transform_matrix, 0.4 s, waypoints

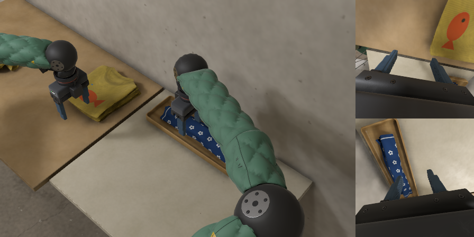R 796 -9 167, 0 0 -100, -100 -1 0, 58. L 636 331 123, -1 -1 -100, 100 2 -1, 80. Camera 148 -572 1156, 48 46 -75, 68 -74 -1
right matrix: 0.014 -1.000 0.000 0.796 -1.000 -0.014 0.003 -0.009 -0.003 0.000 -1.000 0.167; gripper: 0.058
left matrix: -0.016 1.000 -0.005 0.636 1.000 0.016 -0.006 0.331 -0.006 -0.005 -1.000 0.123; gripper: 0.080

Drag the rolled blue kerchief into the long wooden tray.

done
